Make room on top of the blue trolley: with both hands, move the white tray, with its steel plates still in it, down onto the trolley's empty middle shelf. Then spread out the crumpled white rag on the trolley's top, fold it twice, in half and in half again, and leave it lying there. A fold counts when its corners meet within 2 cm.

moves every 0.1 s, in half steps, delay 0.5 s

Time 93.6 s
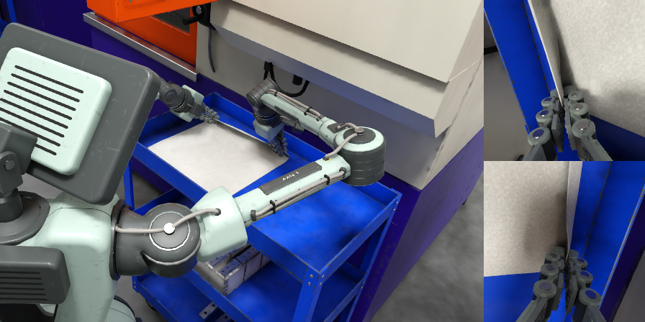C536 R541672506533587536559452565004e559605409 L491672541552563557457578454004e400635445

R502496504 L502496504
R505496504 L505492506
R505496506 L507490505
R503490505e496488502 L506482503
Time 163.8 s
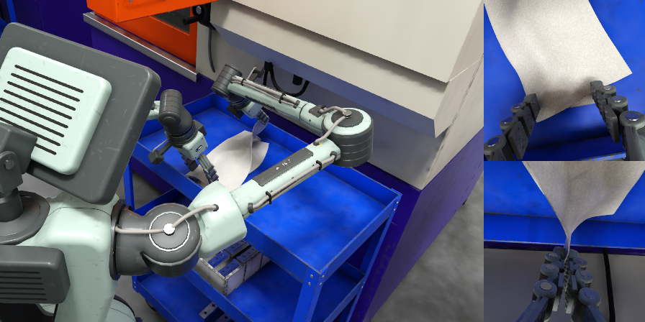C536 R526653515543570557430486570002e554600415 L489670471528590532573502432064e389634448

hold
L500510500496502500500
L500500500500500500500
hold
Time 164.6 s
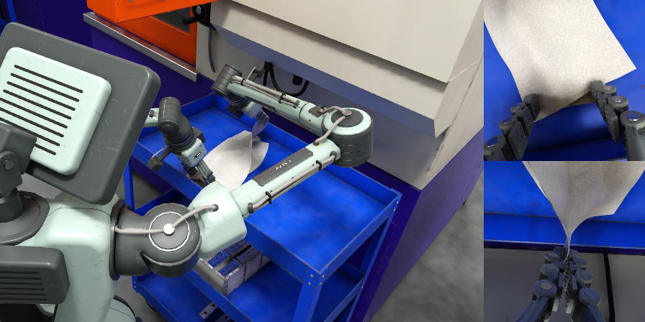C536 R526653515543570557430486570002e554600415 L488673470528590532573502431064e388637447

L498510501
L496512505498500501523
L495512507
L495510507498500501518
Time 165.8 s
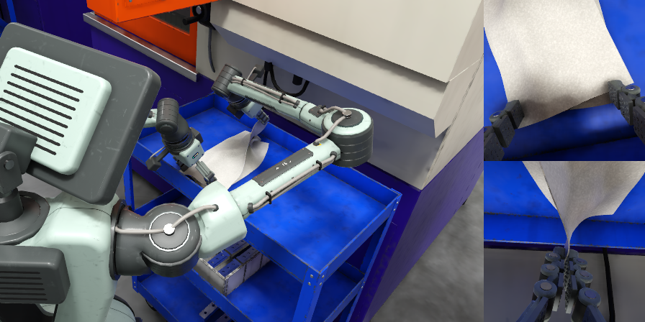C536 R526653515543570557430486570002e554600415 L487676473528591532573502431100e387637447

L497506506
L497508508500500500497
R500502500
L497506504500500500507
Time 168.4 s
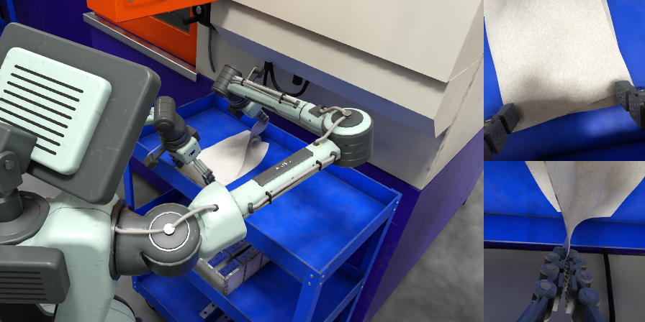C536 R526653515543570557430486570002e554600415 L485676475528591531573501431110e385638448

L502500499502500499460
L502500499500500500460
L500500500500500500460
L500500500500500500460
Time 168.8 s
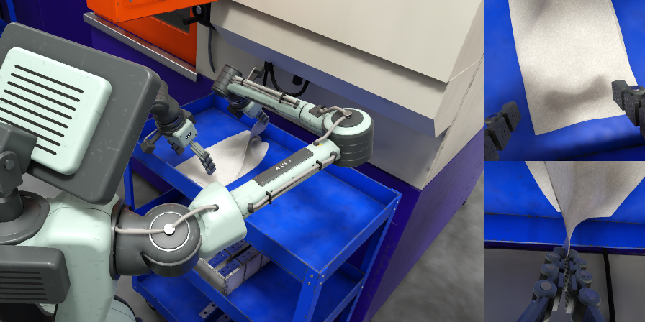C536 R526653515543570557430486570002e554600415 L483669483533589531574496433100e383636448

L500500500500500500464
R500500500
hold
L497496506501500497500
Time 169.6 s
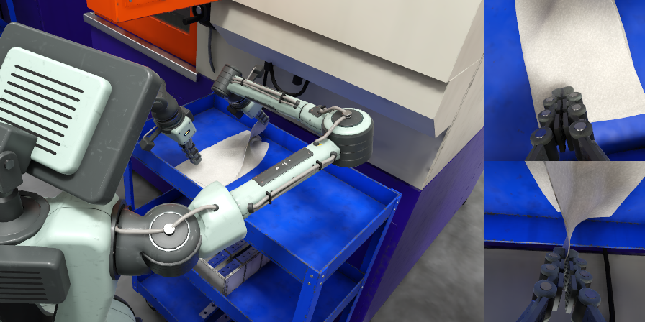C536 R526653515543570557430486570002e554600415 L483668484534589531574495433000e382636448

R511508499506496512500 L524492568501486472500
R512510498509494518500 L543502565502484470500
R514512497512490523500 L557510563501484468500
R516514496513490525500 L562514558501484468500
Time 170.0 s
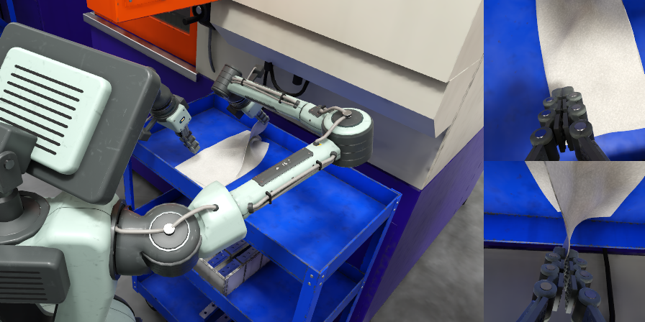C536 R526653515543570557430485570002e554600415 L481664493541586531576488436000e379637448

R518516495512490523500 L561516552503484471500e542518489
R516518496512490523500 L555518546504486473500
R515520494510490524500 L546518532503490480500
R517524493510490524500 L538520521503494489500
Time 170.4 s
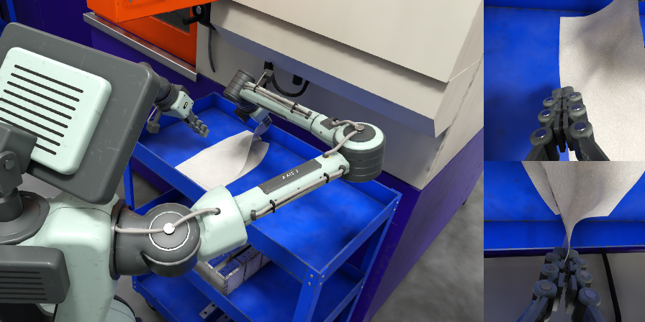C536 R529655515533571563430474566002e558603410 L487663509555576536577471444000e381640447

R518526495510492524500 L533520512
R516528496509492522500 L525522505
R509526500507494517500 L514518502
R505524502505496509500 L504512500
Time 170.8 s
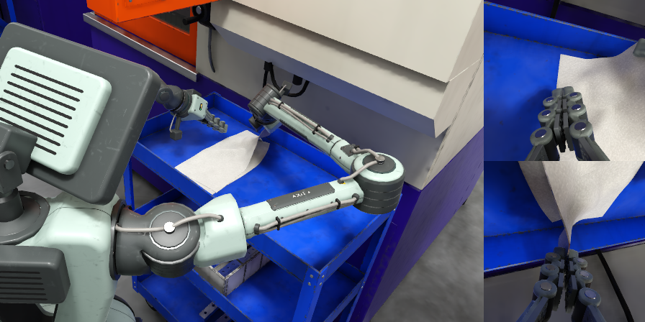C536 R533660514512569572432453557002e566612395 L501667521566562543575454452000e394645444

R504522503503496505500 L502512499
R502520504503496505500 L500512500
R501512502 L500506500
R500504500501500502500
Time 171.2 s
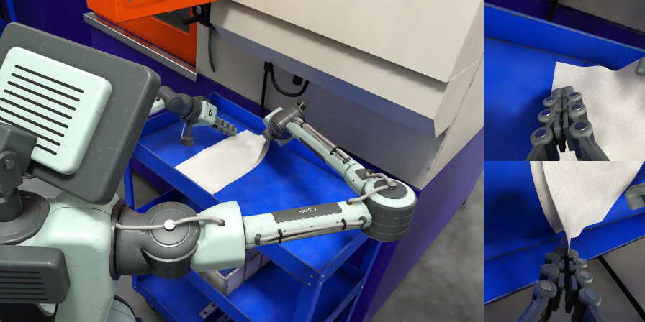C536 R536665513498565576437440550002e568616388 L506671523566561544575453452000e399646443

hold
R500500500
R497500504
R486502512 L500506500
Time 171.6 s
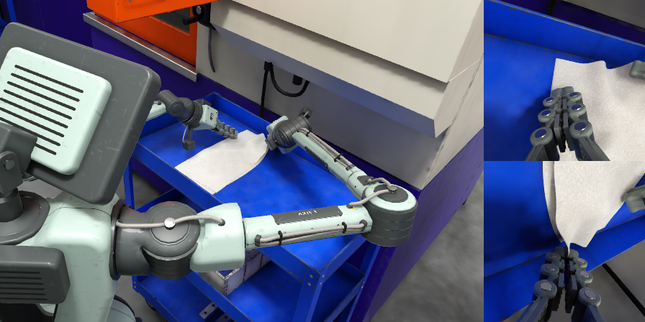C536 R536669514493563578439436546002e569617387 L506673523566560545574453452000e400647442

R479506520
R481514516
R490520507
R497520504
R501514502
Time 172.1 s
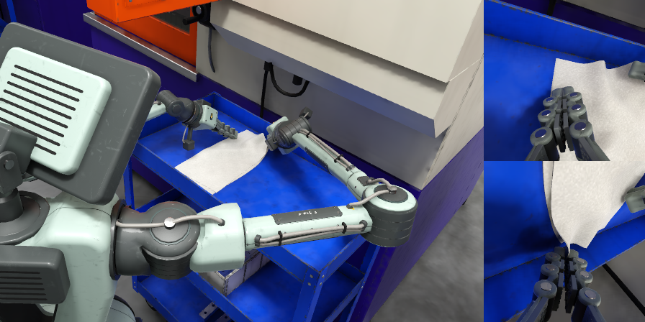C536 R536669514493563578439435546002e569617387 L506673523566560545574454452000e400647442

R505508497
R512508494
R518508491497504499500
R520508490497506499500
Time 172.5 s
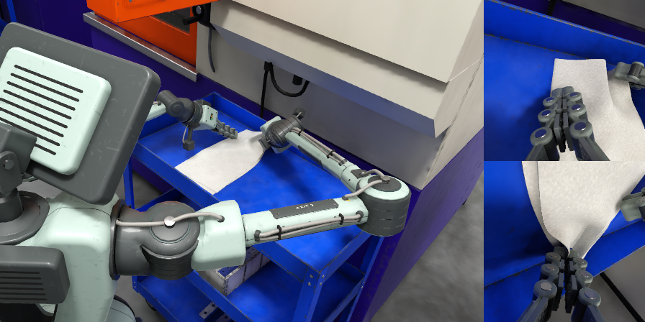C536 R532672517493563578439436547002e567617392 L506673523566560545574454452000e400647442

R521508489498506501500
R521508489498508501500
R520508487
R519508485499506498500
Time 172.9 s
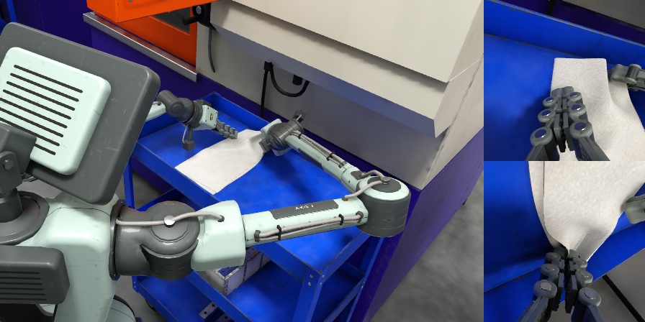C536 R533673516493562578439435546002e568617391 L506673522566560545574454452000e400647442

R519508485498506501500
R518508486498504501500
hold
R507508496
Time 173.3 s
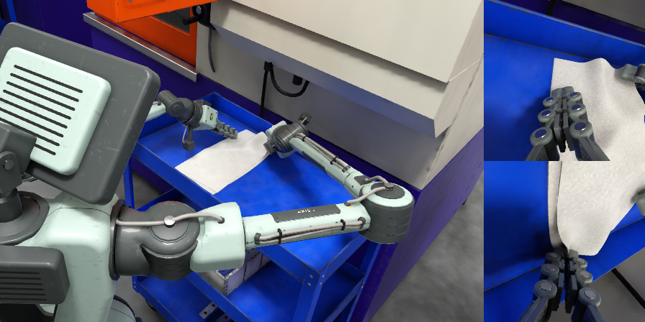C536 R537673514496562578442435549002e568618388 L506673522566560545574454452000e400647442

R504508498497502499500
hold
hold
hold
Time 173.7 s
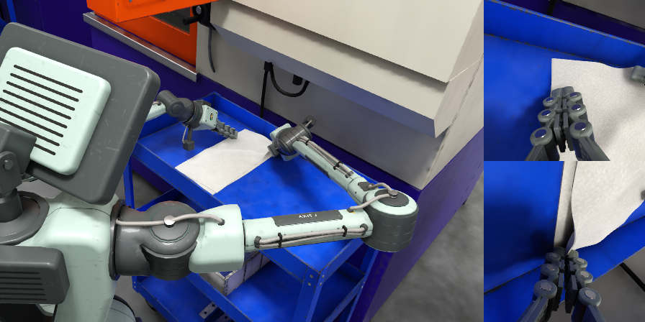C536 R541673511499562578443435551002e569619385 L506673522566560545574453452000e400647442

R505508497
R507506496498500501512
R507500496
R504496498
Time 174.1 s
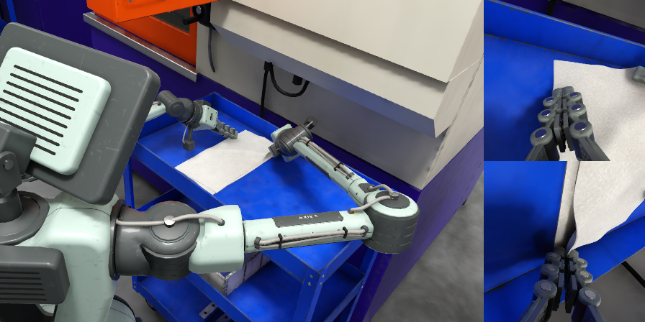C536 R541673511500562578443435551002e569619385 L506673522566560545574453452000e400647442

R502492499
R500492500
R502496499
R504498498
R511498490 L498506501
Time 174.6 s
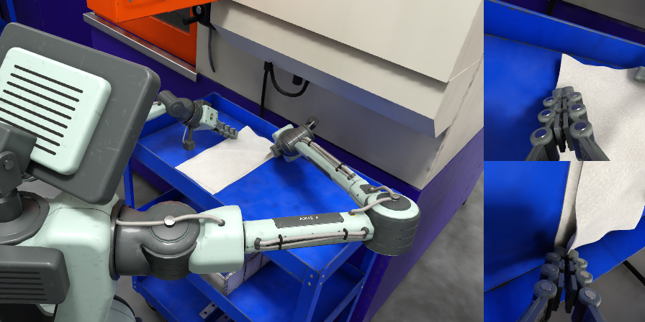C536 R542673511499563578444435552002e569619384 L507673522566560545574453452000e400647442

R518498482
R526494475
R526486473500500500516
R518470466
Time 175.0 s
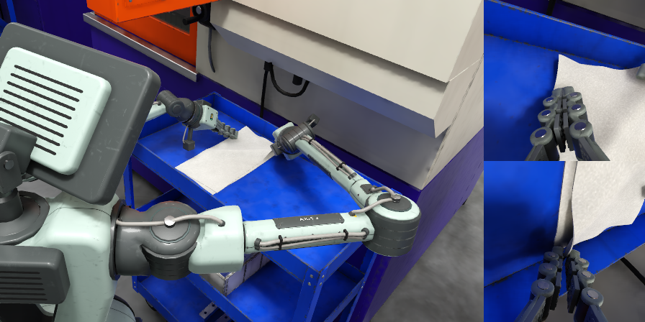C536 R542671510499563578444436552010e569619383 L506673522566560545574453452000e400647442

R509458461
R505472475
hold
hold
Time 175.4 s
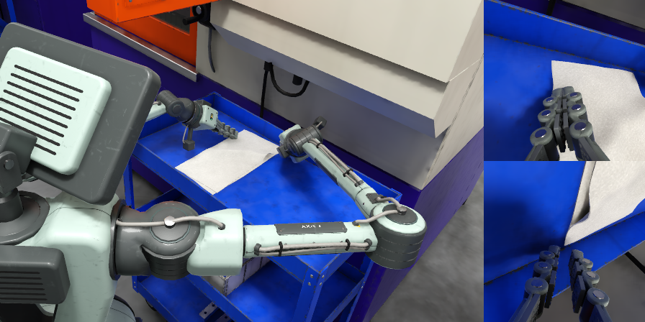C536 R547670506499563578444436552016e570620378 L506673522566560545574453452000e400647442

hold
R500500500
hold
R491498496496506505538 L496498500
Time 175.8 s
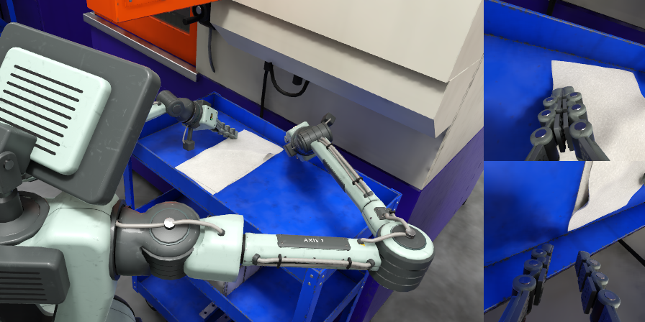C536 R548663499499563578444436552030e571623370 L506673522566560545574453452000e400647442

R476494488490514514500 L488486499
R464488483484520522500 L482472496
R460488480483522524500 L479466490
R454494486483524527500 L470470486499504503540
R450500490480528531500 L458472479499506507500
R442502496476530533500 L446476470499510512500
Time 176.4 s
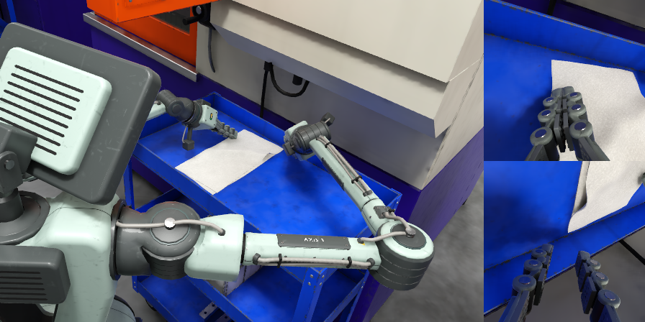C536 R547663499500565576448435555030e571623370 L506673522566560545575454452000e399647442

R437506501474532536500e490470559 L437478461501514515500e431490511
R440510506475534538500 L433482458501514515500
R447508512475534538500 L434486455501514515500
R456514514473534539500 L439492457498512514500
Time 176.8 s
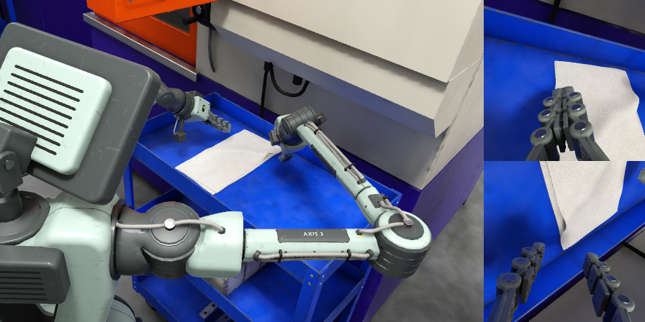C536 R537661495499574567472435571056e571621374 L500666520566561544575455451000e393646444

R466516522473534539500 L443498460498512514500
R477518525475534538500 L445500459499512512500
R483518527475536538500 L448502461499510512500
R478518518477532534500 L455504465498508510500
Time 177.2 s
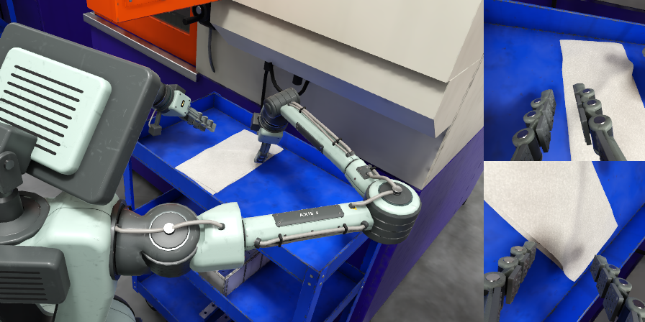C536 R524663495492585553510448585068e569615386 L485661511563568539574463444031e379645446

R468518499482526530500 L466504473499506507500
R452514473487520523500e501500497 L479504482498504505500
R438510446491512514500e510500479 L491502491e491492500
R446506449495506507500
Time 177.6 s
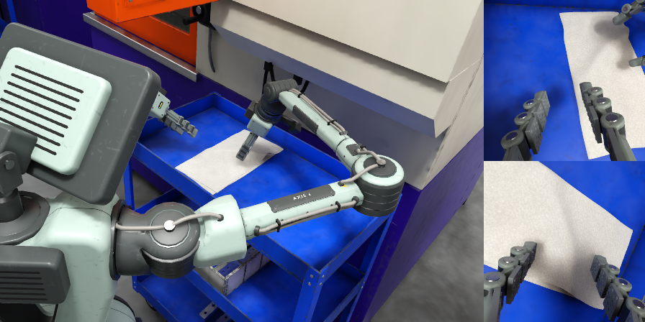C536 R517666500478590538545475586068e565611398 L472660502559573534573471438040e366645446

R474504475
hold
hold
hold
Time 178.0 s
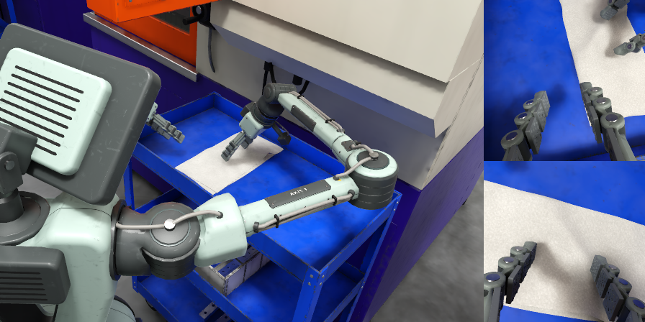C536 R508670498466589531563498577068e563611402 L466661497557576532572474435040e359645445

hold
R515498515
R527496531
R526502532
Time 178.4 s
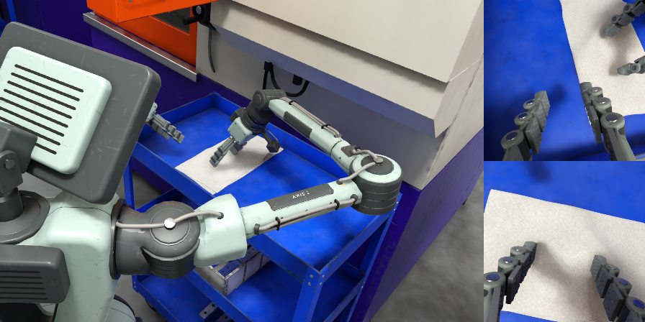C536 R503671493464588530565500576068e565612399 L466661497556576532572474435040e359644445

R519508524
R512512514
R505516504
R500516500
R500512500
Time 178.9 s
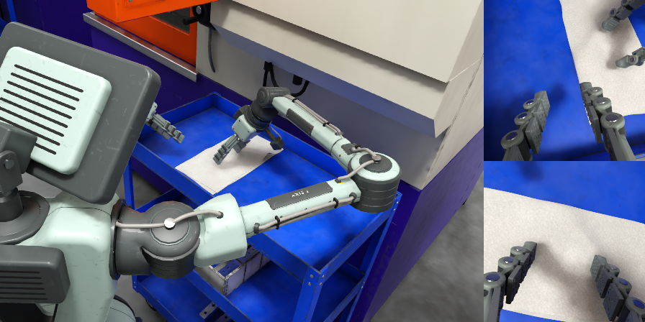C536 R507670497464588530565500576068e563612402 L466661497556576532572474435040e359644445

R502508499
hold
hold
hold
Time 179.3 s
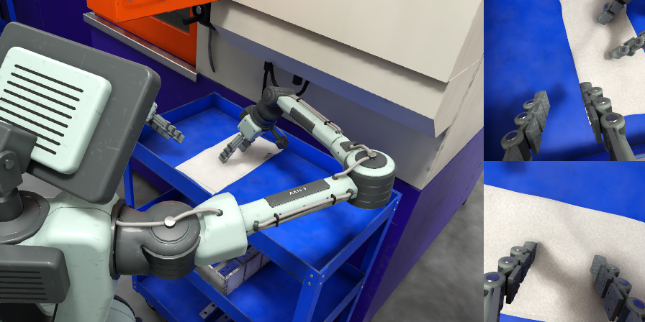C536 R509673499464588530565500576068e563612403 L466661497556576532572474435040e359644445

R500510500502500499490
R500510500502500499490
R501510497499500498490
hold
hold
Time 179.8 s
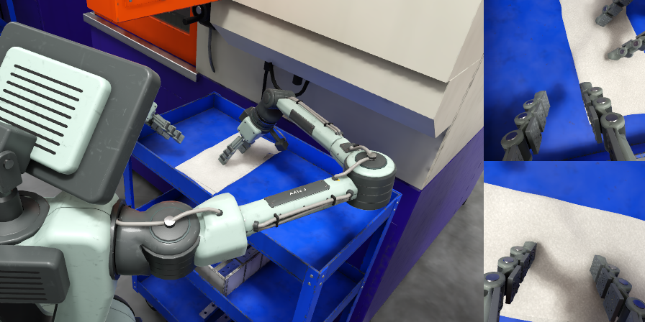C536 R509673499464588530565500576068e563612403 L466661497557576532572474435040e359644445

hold
R503512501499500498490
R503510501499500498490
R502510499499500498490
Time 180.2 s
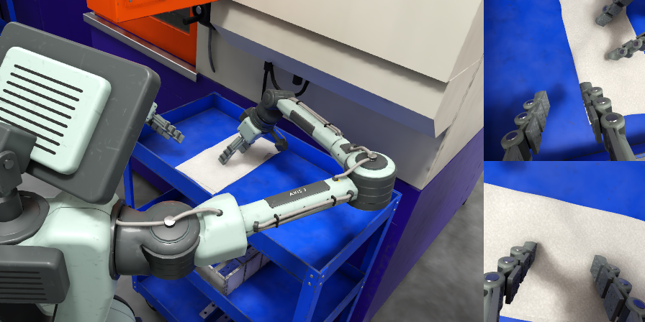C536 R509673499464588531565500576068e563613402 L466661497557576532572474435040e359644445

R502508499500500500490
R502508499500500500490
R504508498499500498490
R501508497499500498490
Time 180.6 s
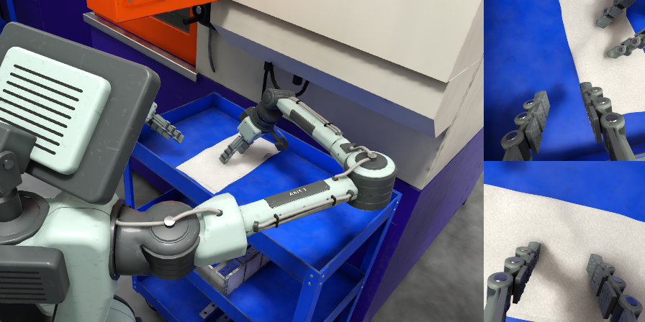C536 R509673499464588531564500576057e563612402 L466661497557576532572474435040e359644445

R501508497499500498490
hold
hold
R502508499500500500492
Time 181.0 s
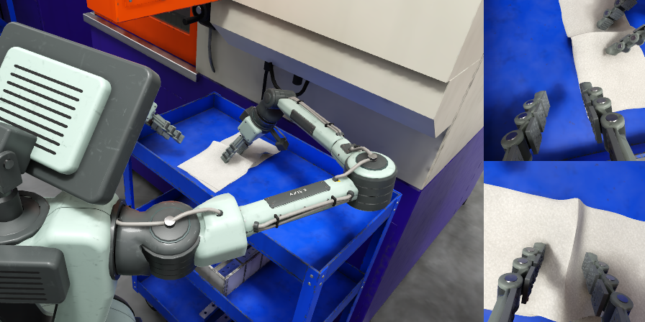C536 R509673499464588531564500576041e563613402 L466661497557576532572474435040e359644445

hold
hold
R500508500499500498500
R500508500499500498490
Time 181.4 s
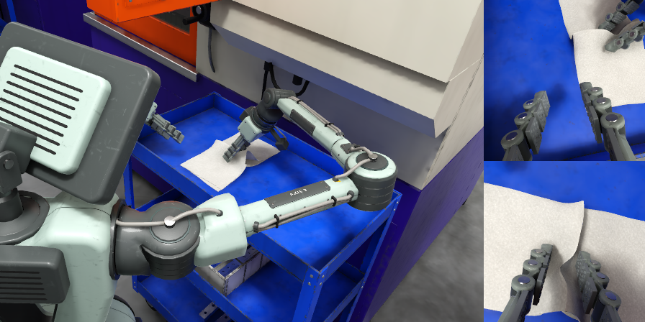C536 R509673499464588531564500576031e563613402 L466661497557576532572474435040e359644445

R502506499
R502504499499500498491
R500504500500500500492
R500504500500500500495
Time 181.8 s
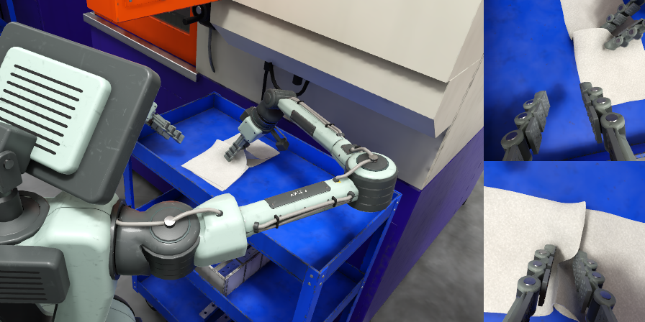C536 R509673499464588531565500576024e564613402 L466661497557576532572474435040e359644445

hold
hold
hold
hold
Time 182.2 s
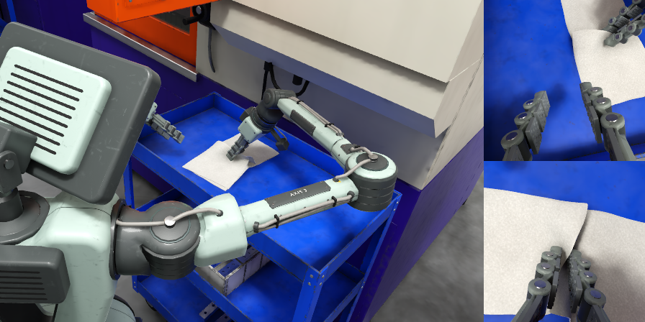C536 R509673499464588531564499576007e563613402 L466661497557576532572474435040e359644445

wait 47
R500496500500500500540
R498492501500500500540
R498492501500500500540
R499494503500500500540
R499496503500500500540
R496498502500500500540
